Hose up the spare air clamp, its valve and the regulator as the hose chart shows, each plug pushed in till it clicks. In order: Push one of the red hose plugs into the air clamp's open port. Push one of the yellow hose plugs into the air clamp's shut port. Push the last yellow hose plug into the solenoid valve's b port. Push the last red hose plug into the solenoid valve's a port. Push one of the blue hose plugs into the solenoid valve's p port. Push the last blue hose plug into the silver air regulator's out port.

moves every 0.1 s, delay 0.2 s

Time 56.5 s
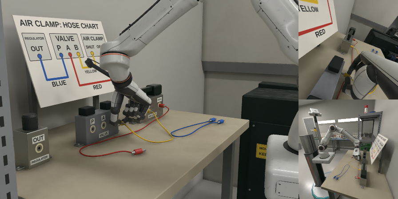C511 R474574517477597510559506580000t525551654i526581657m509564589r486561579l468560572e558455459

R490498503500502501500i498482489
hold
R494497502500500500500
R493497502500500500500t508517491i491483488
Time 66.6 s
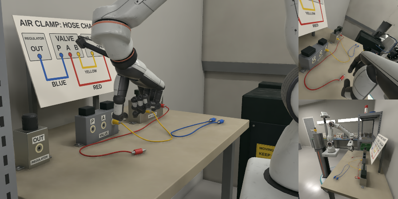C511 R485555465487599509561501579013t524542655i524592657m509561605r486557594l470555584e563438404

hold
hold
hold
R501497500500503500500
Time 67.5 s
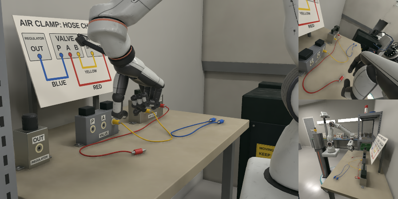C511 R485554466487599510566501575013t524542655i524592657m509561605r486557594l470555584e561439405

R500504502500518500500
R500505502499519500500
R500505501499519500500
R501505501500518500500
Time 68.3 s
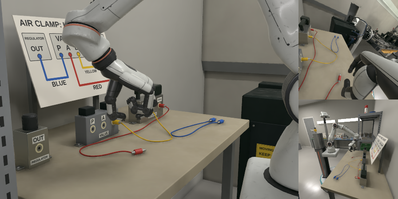C511 R485557468494599515595501532013t524542655i524592657m509561605r486557594l470555584e545445412

R500506503500519500500
R500506502499518501500
R501506502499518501500
R501507502500518500500
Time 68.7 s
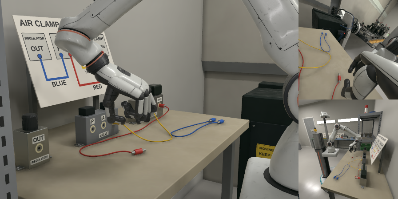C511 R485560469500599517600500500013t524542655i524592657m509561605r486557594l470555584e537450417

R500507502500518500500
R500507502500518501500
R501507502500518501500
R501508502500518501500
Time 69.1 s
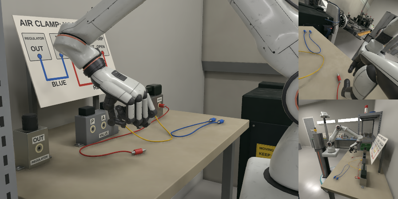C511 R485563470504599516596500473013t524542655i524592657m509561605r486557594l470555584e532454422

R501508502499518501500
R501508502499518500500
R500509503500518500500
R501510502500518501500
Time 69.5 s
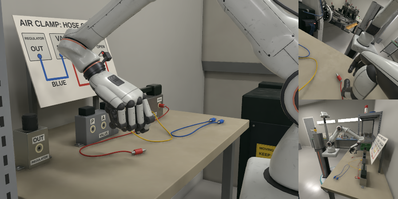C511 R486567471508599515587501450013t524542655i524592657m509561605r486557594l470555584e530458428

R502509503500517501500
R502509502500515501500
R502510502500513501500
R503510501500510501500
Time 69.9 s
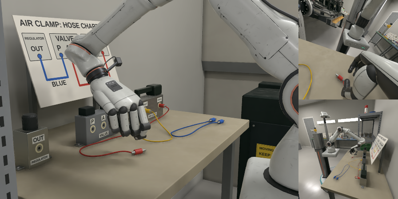C511 R486571472512599512570500428013t524542655i524592657m509561605r486557594l470555584e528462433

R502508501500507501500
R501505500500504501500
R501502500
hold
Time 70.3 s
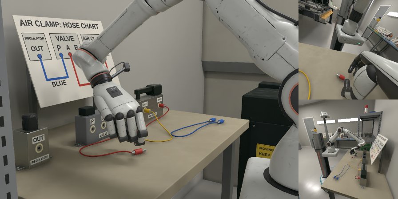C511 R487576473514599510555501416013t524542655i524592657m509561605r486557594l470555584e528464437

hold
hold
R502505501
R503511503
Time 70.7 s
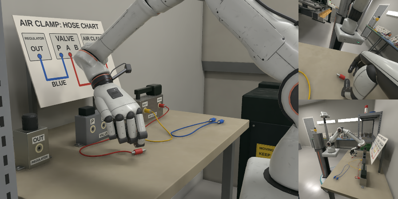C511 R487577473513599510554501416013t524542655i524592657m509561605r486557594l470555584e529464437

R505514503
R505513503t500502500i500497500
R504510502t500504500i501494500
R503508501
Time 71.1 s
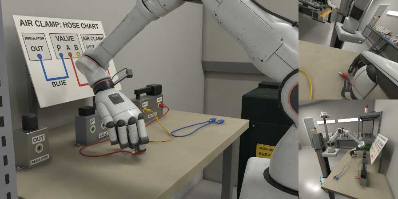C511 R489581474514599509554501416013t524542655i524591657m509561605r486557594l470555584e528466438

R502504500t500503500i501494500
Rt500502500i500494500
R501500500t500502500i500494500
Rt500503500i501494500
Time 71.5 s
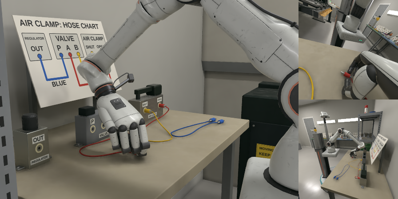C511 R489585474514599510554501416006t524546655i525586657m509561605r486557594l470555584e527467440

Rt500499500i500499499
Rt500506497i501494496m500500498r500500498l500501499
Rt501513494i502488493m500499495r500500496l500500497
Rt502518492i503484491r500500496l501500496
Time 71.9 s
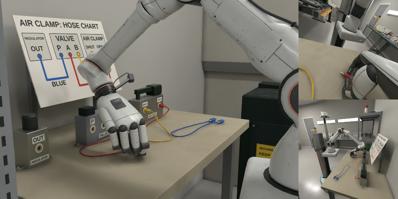C511 R489585474513599510554501416003t524547655i526581658m509561606r486557594l470555584e527467440

Rm500500495r500500496l501501496
Rt503517492i503484492m500500495r500500496l501501496
Rr500500496l500501496
Rt503517492m500500496r500501496
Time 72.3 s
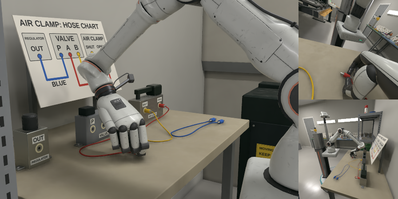C511 R489585474513599510554501416000t524549654i526579656m509561600r486557590l471556580e527467440

Rm500500496r500501496l500501497
R500497499
R500493499m500501496r499501496l500501497
R502485500500499500500
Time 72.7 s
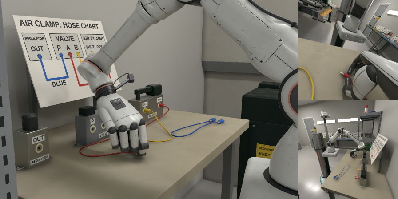C511 R489585474513599510554501416000t524549654i526579656m509561594r487557584l470557575e527467440

R504476500500495500500
R503472501499490499500m500502498r500502499l500501499
R501473503498486498500
R499479506498483498500
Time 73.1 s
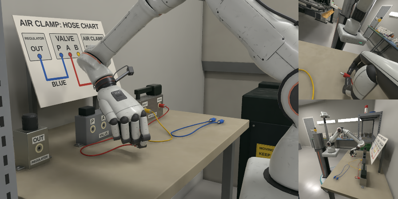C511 R490577474512599510558501419000t524549654i526579656m509562590r486558581l469558573e529464438

R499485506499481497500r499502499
R499490507499481497500
R498493508499481497500
R498495508499481497500
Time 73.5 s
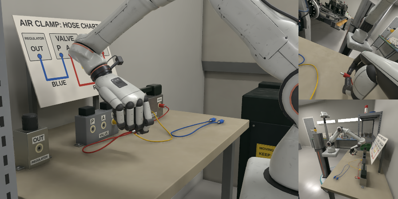C511 R489569477512599510577497436001t524549654i526579656m509564589r486561580l469559572e529462434

R498497508500481497500
R497498508500481497500
R497499508500481497500
R497500508500481497500
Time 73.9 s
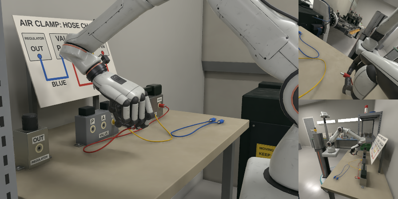C511 R488567480512599512590494457001t524549654i526579656m509564589r485561580l469559572e527462432

R497500508500481497500
R497499508501482497500
R497499508501482498500
R498500508501481498500
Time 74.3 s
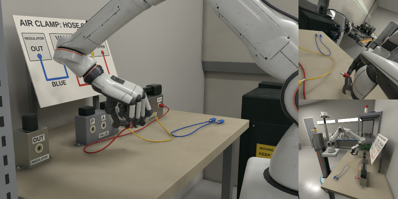C511 R486567484513598514599489489001t524549654i526579656m509564589r485561580l469559572e526462429

R498500508501481498500
R498501508501481498500
R498501508501481498500
R498501509502481498500
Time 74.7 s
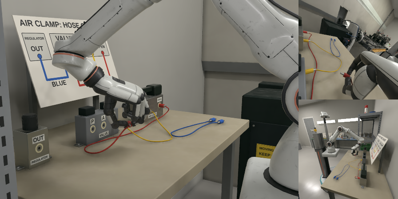C511 R484568488511598518598486513001t524549654i526579656m509564589r485561580l469559572e527460425

R497501509502481498500
R496501508502482498500
R496502508502482498500
R495502509502481498500
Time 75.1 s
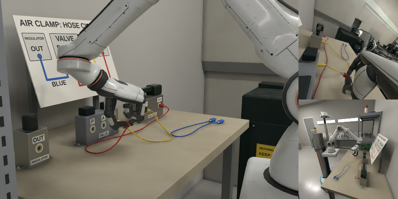C511 R482569492508597523588482544001t524549654i526579656m509564589r485561580l469559572e529456422

R494503510502481499500
R493504511502482499500
R492504512502483499500t504518491
R490505511502485499500
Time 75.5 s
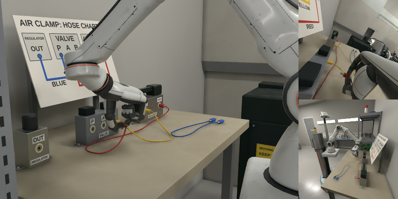C511 R479570496504596527572479566001t524549654i526579656m509564589r485561580l469559572e532454420

R489505510502488500500
R490505509502491500500
R492505507501495500500
R495503504501497501500
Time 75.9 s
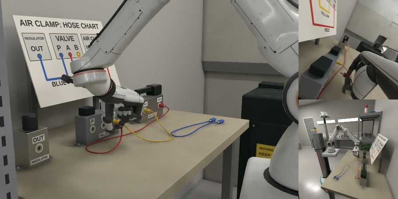C511 R474573501500596529556476579000t525550654i526579657m509564589r485561580l469559572e533453420

hold
R501499500500500501500
hold
hold
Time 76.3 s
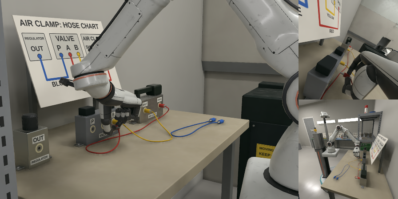C511 R472574502499595530553475581000t525550654i526579657m509564589r485561580l469559572e532454421

R500499501
R500498503500500499500
R498498505
R495499505
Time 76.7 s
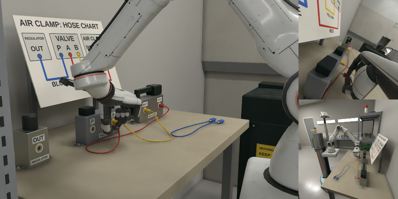C511 R472574502499596530553475581000t525550654i526579657m509564589r485561580l469559572e532454421

R494500505
R494499505500499500500
R494499504
R495499503500500500500
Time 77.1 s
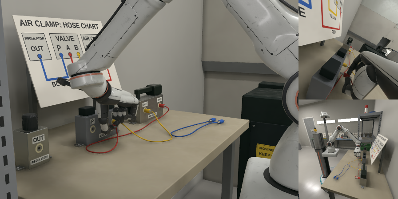C511 R469574505500596529553475581000t525550654i526579657m509564589r485561580l469559572e530456422

R496499502
hold
R500499501
hold
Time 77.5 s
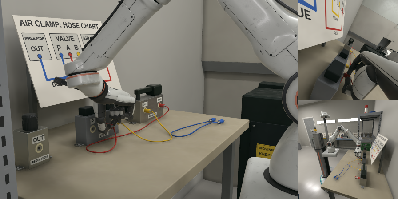C511 R467574506500596529552475581000t524550654i526579657m509564589r485561580l469559572e529457423

hold
R499499500
R496499502500501500500
R494499503500502501500
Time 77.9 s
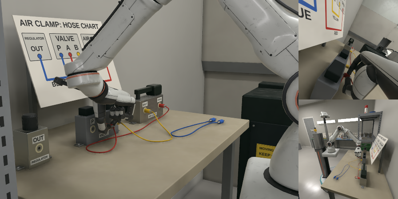C511 R467574506500596529552475581000t524550654i526579657m509564589r485561580l469559572e529457423

R493500503500502501500
R494500502500502501500
R495499502
R495499502501501500500
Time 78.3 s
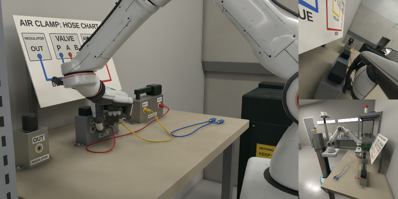C511 R465574507500596529555475580000t524550654i526580657m509564589r485561580l469559572e527459424

R494499503
R494499503500500500500
R495499503
R495499503t505516493
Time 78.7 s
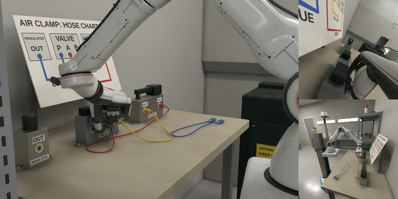C511 R464574508501595530556475579000t523550653i526580657m509564589r485561580l469559572e526460424

R494499503
Rt504516493i504483490
hold
hold
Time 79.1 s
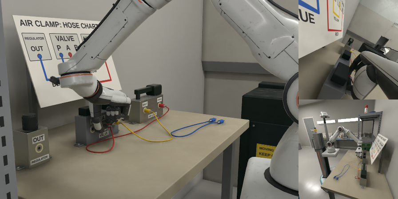C511 R464574508501595530557475579000t523550653i526580657m509564589r485561580l469559572e526460425

hold
R489498504
R490498504t501515493i492487492
R492498503t501513494i492489493
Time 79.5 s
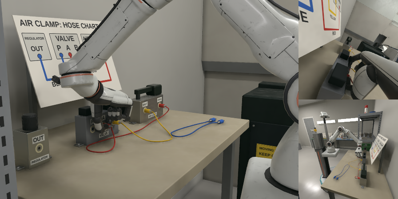C511 R465574508500595530561476576000t525550654i536578657m509564589r485561580l469559572e526460425

R498499500t503511495
R504500498t506510496i502489494
R505500497t505509496
Rt504509497i502490495
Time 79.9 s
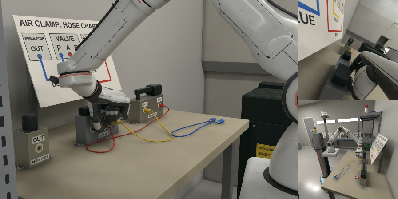C511 R464574508500595530557475578000t521550653i526579656m509564589r485561580l469559572e526460425

Rt502509497
R503500498t501508497
hold
Rt500506497i501493496
R504500498t500502499i500498499
R505500498t500499500i500501500
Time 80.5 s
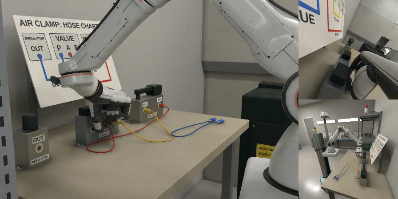C511 R464574508500595530556475579001t523549654i526579656m509564589r485561580l469559572e526460424

Rt500499500
R503500498t499498500i500502500
Rt500498500i500503500
Rt500494501i499508500m500499503r500499502l500499502
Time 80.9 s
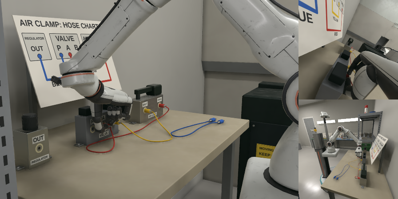C511 R465574507501595530556475579003t523548654i526580656m509564589r485561580l469559572e527459424

Rt500491501i498513500m500499508r500500505l500499504
Rt501494500i499510500m500497510r500498505l500498504
R502498500t501498500i499505500m500499510r501496506l501498507
R503497499m500500508r500497506l501498506
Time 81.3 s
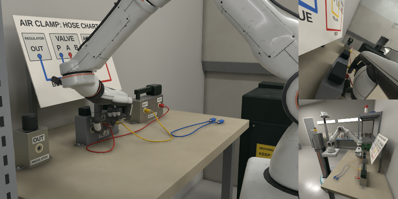C511 R465574507501595530556475579013t523542655i525589656m509563593r486560582l468558574e527459424

R504492499500501500500r500498505l501501504
R506486499499502500500l501500502
R511478502499506501500t500498500i500502500m499500501r500500503l501500502
R519473506498510502500t500499500i500501500
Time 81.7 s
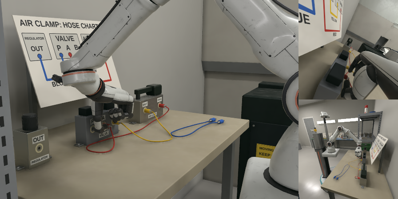C511 R466572507501595530557475579017t524540655i524594656m509562604r486556590l469557582e528458424

R527474513498513502500t500496500i500504500m500500501r500501502l500499502
R533477519497516502500t500499500i500501500
R535482522497518502500t499494500i499505500
R536486523498519502500t500499500i499500500r500500501
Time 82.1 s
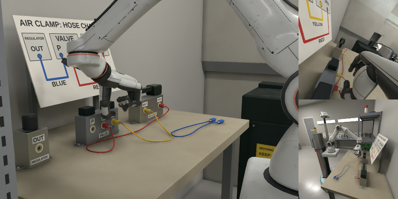C511 R474563510502596527567478571020t524538655i524596657m509562605r486557593l470556584e533454424

R536491523498519502500t499495502i499505502l501500500
R537493524498518503500t500499501i500500499
R537494526498518503500t499495505i499505505
R537495527499518503500t498497505i499502503
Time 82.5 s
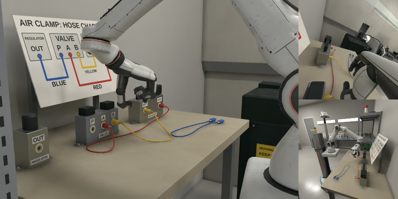C511 R491556521505597522586485548027t523533656i523600658m509562605r486557594l470555585e537454429

R536497527499518503500t497496506i498505507
R536498526499518503500t498498504i499502503
R536498524499518503500t499496507i500502507
R537498524500518503500t499497506i500501503
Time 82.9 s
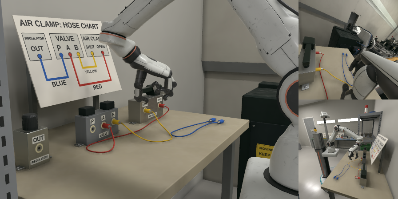C511 R506555533505598518597491524034t521528662i522605663m509562605r486557594l470555585e540456438

R536498525500518503500t500498505i500502507
R537500525500518503500t501497505i499502503
R537502525501518504500t501492506i500503506
R537502526502518504500t501496503i500502501
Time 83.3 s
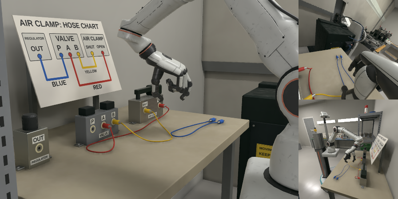C511 R522554544504599516600496496039t520524670i521608671m509562605r486557594l470555585e544460447

R537504526501518503500t502501502i500503505
R537506525501518503500i500501501
R536508524502517503500t501500502i500502503
R536510523502517504500i500501502
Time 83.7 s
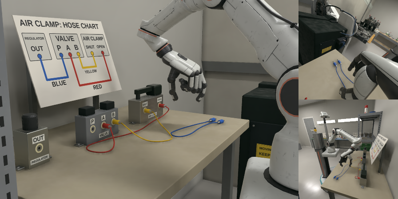C511 R538556555503599515595502469045t522521675i521612676m509562605r486557594l470555585e548468459

R534514521502517503500t499498501
R530517519503516503500
R522519515503513502500t499500500
R516519511502509502500
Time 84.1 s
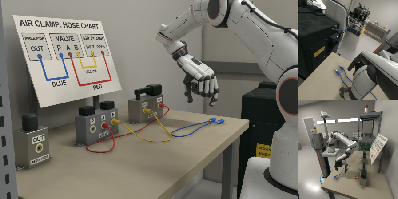C511 R553562566503599517583507445047t522520676i521613678m509562605r486557594l470555585e554479470

R509516507502506501500
R505511503501504500500
R501506500
hold
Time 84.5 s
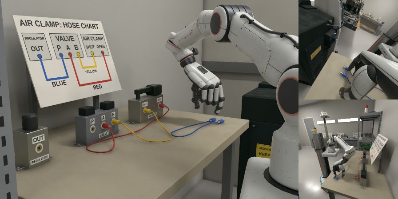C511 R559570571503598519575510435046t521520676i521613678m509562605r486557594l470555585e558488477

hold
hold
R501499499
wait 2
R500499498
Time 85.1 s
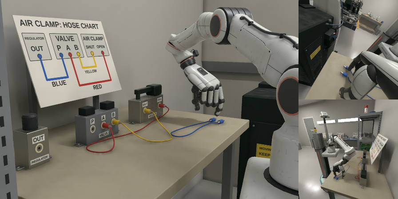C511 R560571571503598519574510434046t521520676i521613678m509562605r486557594l470555585e558490477

hold
hold
hold
R500504500501503501500
R500510501501506501500
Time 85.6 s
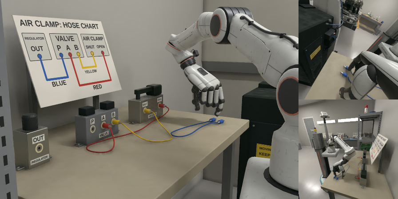C511 R560571571503598519574510434046t521520676i521613678m509562605r486557594l470555585e558490477

R501512500
R500510500
R499507500
R497505501
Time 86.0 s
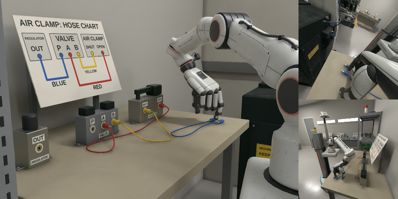C511 R560575571503598519571511430046t521520676i521613678m509562605r486557594l470555585e558493479

R494502505
R492500508
R491499510
R492499508t500501499i500497495
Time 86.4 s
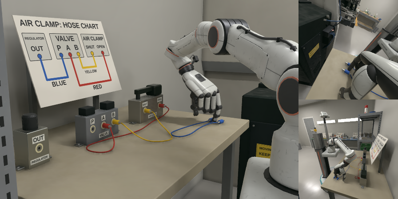C511 R558577573503598519571511430046t521520676i521613678m509562605r486557594l470555585e557497480

R496499500499500499500t501506492i501492485
R501498493498500498500t501511484i502489480
R504496488497500497500t500507484i502490485
R505496486497500496500t500502492i502490494
